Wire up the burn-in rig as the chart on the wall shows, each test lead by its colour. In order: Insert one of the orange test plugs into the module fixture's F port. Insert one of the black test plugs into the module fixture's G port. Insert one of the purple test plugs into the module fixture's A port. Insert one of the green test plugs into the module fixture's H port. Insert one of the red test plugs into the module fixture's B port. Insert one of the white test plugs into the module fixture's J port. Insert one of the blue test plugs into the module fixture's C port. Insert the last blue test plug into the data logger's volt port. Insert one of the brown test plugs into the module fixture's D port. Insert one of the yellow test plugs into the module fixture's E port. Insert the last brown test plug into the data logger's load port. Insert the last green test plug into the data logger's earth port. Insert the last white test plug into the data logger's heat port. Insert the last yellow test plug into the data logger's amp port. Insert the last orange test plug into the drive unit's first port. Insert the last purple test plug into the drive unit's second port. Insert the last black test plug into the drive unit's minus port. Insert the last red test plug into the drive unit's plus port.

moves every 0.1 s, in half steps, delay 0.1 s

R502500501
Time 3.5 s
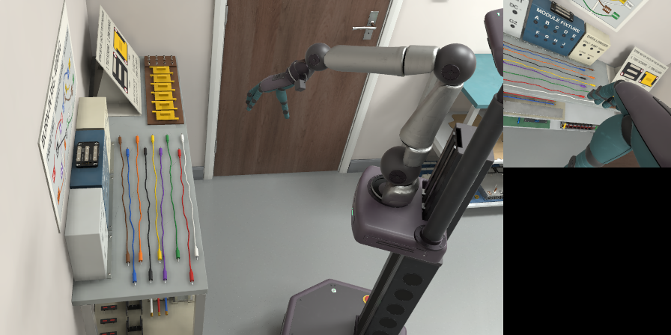C543 R539730561500600500403500524096t515488623i521606624m504606625r487607622l472604602e642652519

Rm500498500
Ri498500500m500481499r500489501l500498501
Ri496500500m500456485r500458494l502476507
Ri495500500m502446462r502437467l506446496
Rm502461457r503451448l507440468
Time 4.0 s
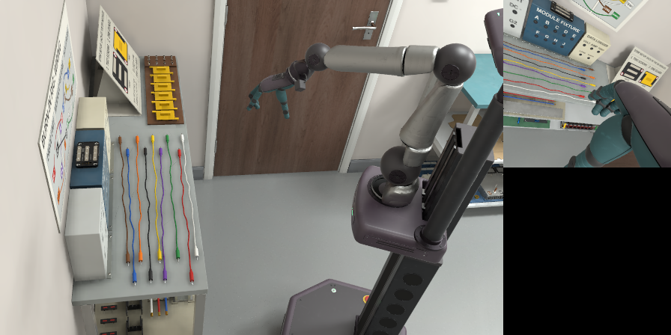C543 R538730561500600500403500524085t515488623i518605624m504571616r487575619l473588608e641652519

Ri498500500m502484470r502479458l505463455
Rl501490466
Rm500499494
Rt500501500i500499500m500500496r500501495l500501494
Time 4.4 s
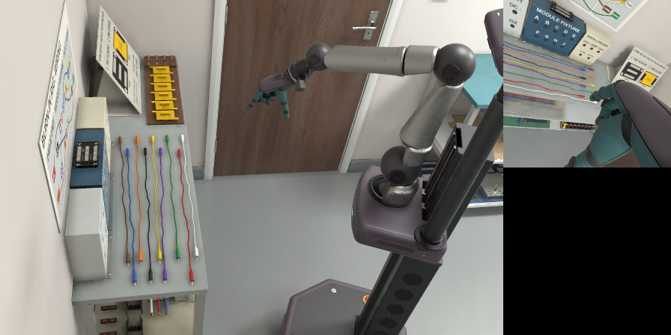C543 R538730561500600500403500524072t515488623i515605624m506544578r490540571l478538564e641652519

R502508501t500512501i500489501m500500497
R502522501t500515501i500487501
R502536501t500513498i500485494
R503542499t500511492i500486486
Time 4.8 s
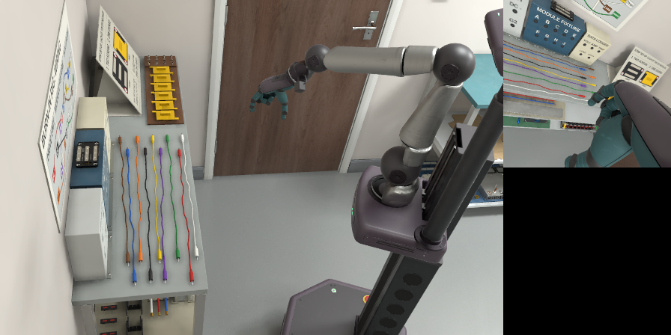C543 R538731561500600500403500524056t515498624i515595625m506544574r490540566l478539560e641652520

R503538499t501512484i501487484
Rt501510485i501490489
Rt500511490i501490496
Rt500511496i501490499
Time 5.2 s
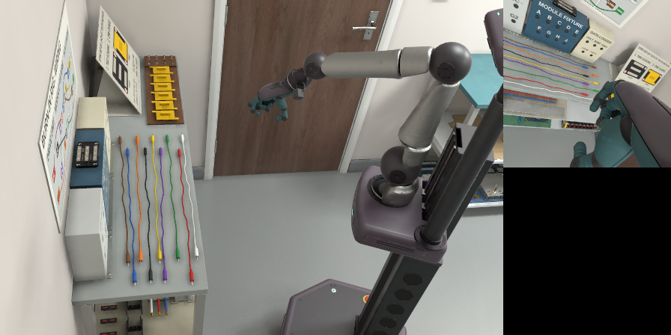C543 R538737560500600500403500524029t517515608i516575608m506544574r490540566l478539560e639652520

Rt501512499i500495500
Ri500495500
Rt500497500i501497499
Rt500503498i502490496m500500497r500500497l501501498
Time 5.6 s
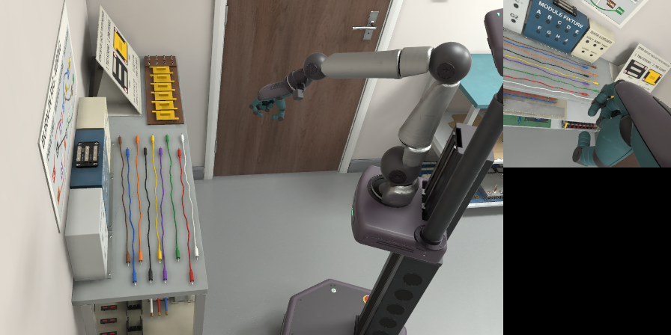C543 R539738560500600500403500524013t517528606i517567608m506544574r490540566l478539560e639652520

Rt501500500i500499500m501500500r500499500l501500500
R503498502t500502500m500500501r500500501
Rt500502500i500499501m500500501r500500501
Rt500501501i500501501m500500501
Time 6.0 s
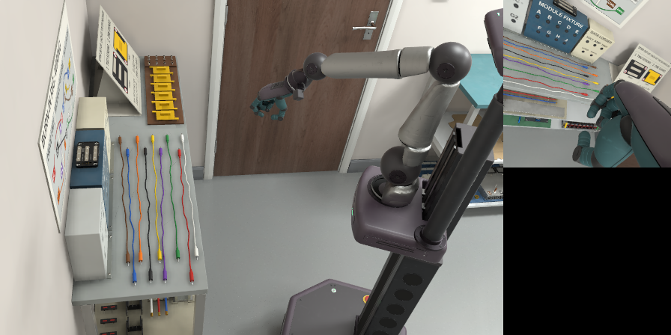C543 R539738561500600500403500524011t517528606i518564607m506544574r490540566l479539560e639652520

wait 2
R502498501
R502488501e500490500
R502472501e500474500
R502454501e501458498
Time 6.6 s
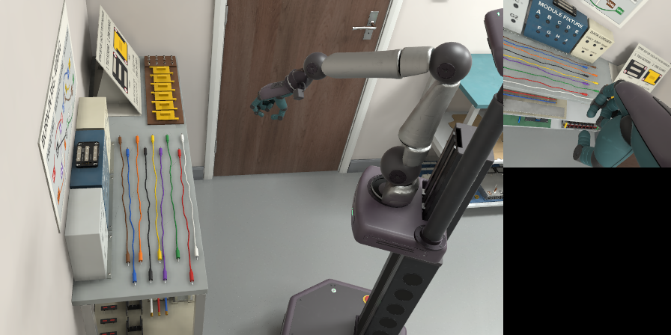C543 R539737561500600500403500524011t517529607i518565608m507544575r490540566l479539560e639652520

R502438501e504448498
R502434501e504444498
R503436499e503444499
R503442499e502444501
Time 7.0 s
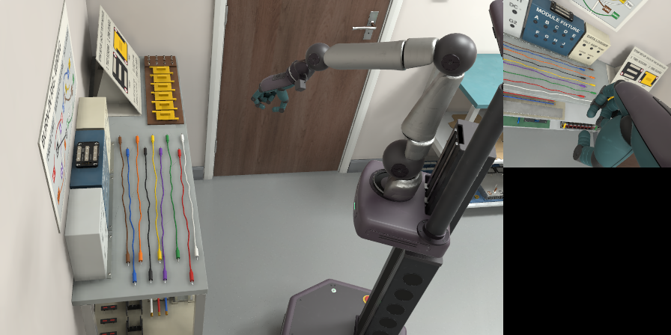C543 R539729561500600500403500524011t517529607i518565608m507544575r490540566l479539560e640645520

R503444499e500444500
R502446501e499444502
R502454501e496444502
R502468501e493456503
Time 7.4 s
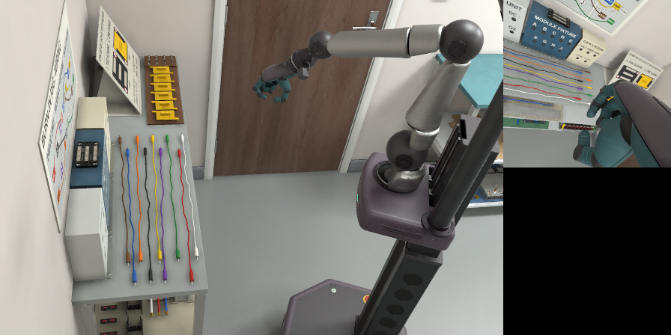C543 R539720561500600500403500524011t517529607i518565608m507544575r490540566l479539560e640636520

R502484501
hold
hold
hold
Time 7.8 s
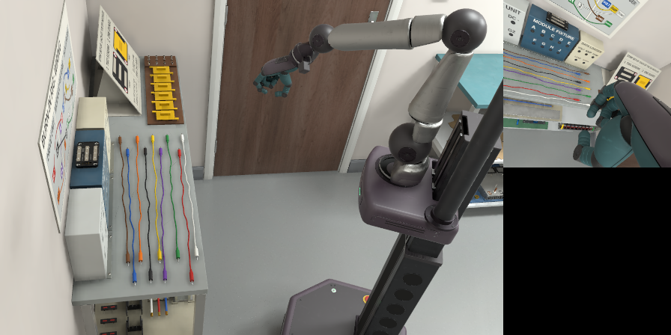C543 R539716561500600500403500524011t517529607i518565608m507544575r490540566l479539560e639631520

hold
B503498503
B511494508
B520488514
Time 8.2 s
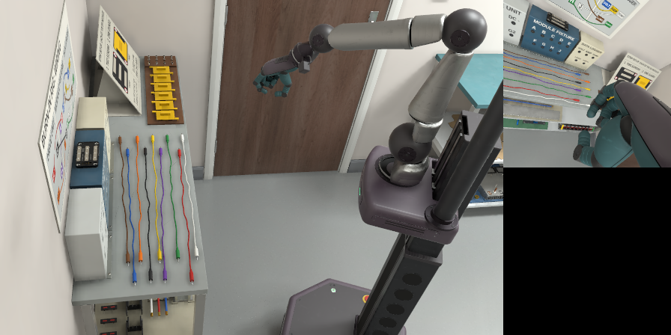C543 R539716560500600500403500524011t517529607i518565608m507544575r490540566l479539560e639631521

B529483521
B537479527
B544475532
B550472536
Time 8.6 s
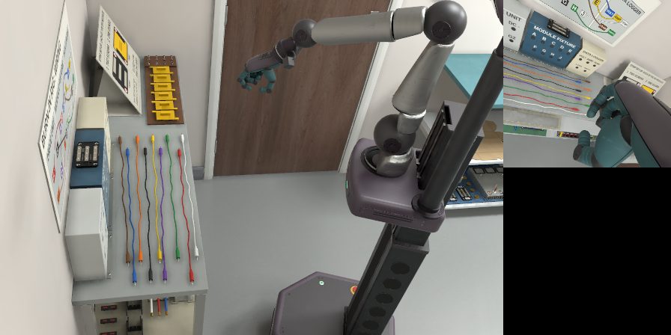C543 R527716563500600500402500518011t517529607i518565608m507544575r490540566l479539560e629631529

B555470540
B558468542
B560467544
B561467544
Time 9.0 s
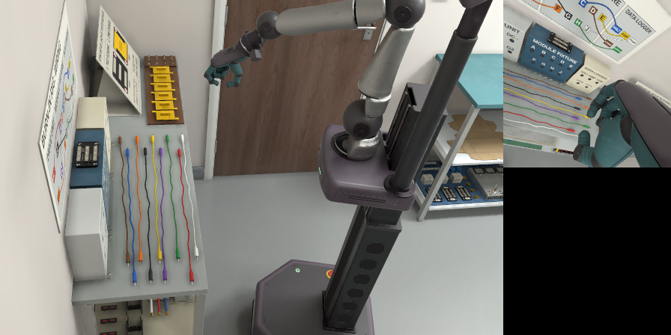C543 R499716566500600500400500505011t517529607i518565608m507544575r490540566l479539560e608631544

B560468543
B557469541
B553471539
B548473535
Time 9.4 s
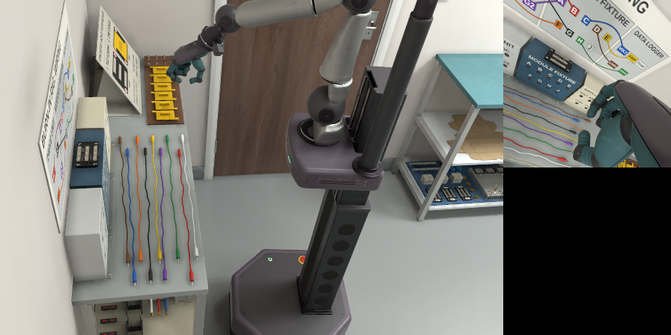C543 R472716565500600500400500493011t517529607i518565608m507544575r490540566l479539560e584631557

B541476530
B533481525
B525486519
B517490513
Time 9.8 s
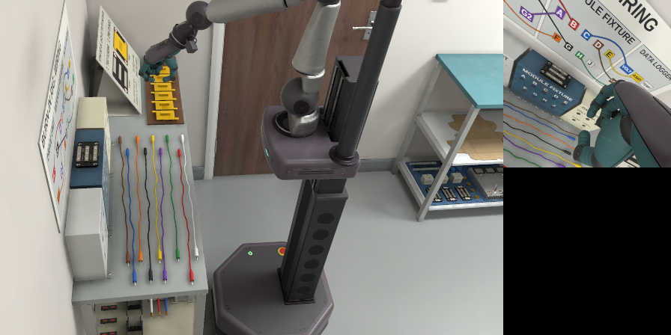C543 R455716563500600500401500484011t517529607i518565608m507544575r490540566l479539560e565631565

B508495506
hold
hold
hold
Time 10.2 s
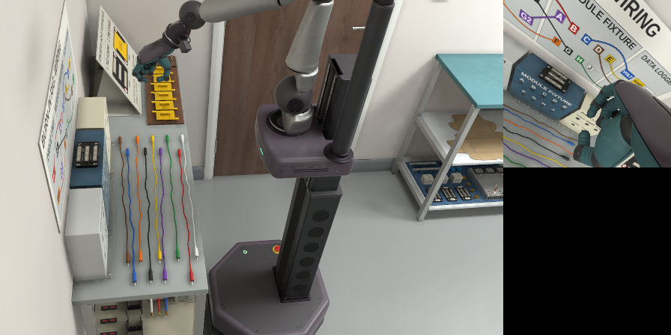C543 R452716562500600500402500482011t517529607i518565608m507544575r490540566l479539560e560631567

hold
hold
hold
hold
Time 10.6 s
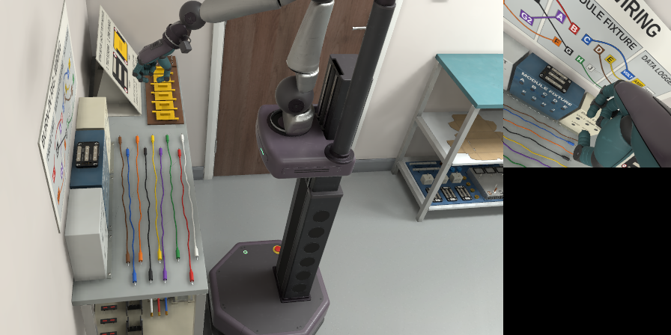C543 R452716562500600500402500482011t517529607i518565608m507544575r490540566l479539560e560631567

hold
R501502506
R500514514503504499500
R496530531507506500500
R494552549513510499500
R493572569518514498500
